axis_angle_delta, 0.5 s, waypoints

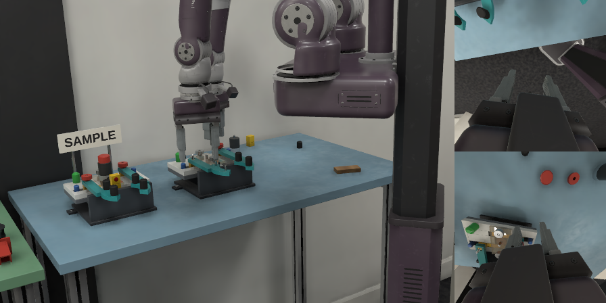R 434 -250 111, 1 1 -100, -31 -95 -1, 39. L 300 181 180, 1 0 -100, -87 -50 -1, 60. Base. Camera -185 1296 527, 34 -90 -27, -94 -34 -5

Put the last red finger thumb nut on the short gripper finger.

right position: 2.1 -10.5 -4.2; rotation: -0.03 0.00 1.00 35.8
left position: 0.0 0.1 0.0; rotation: 0.37 0.16 -0.91 0.5
base: 0.0 0.0 0.0
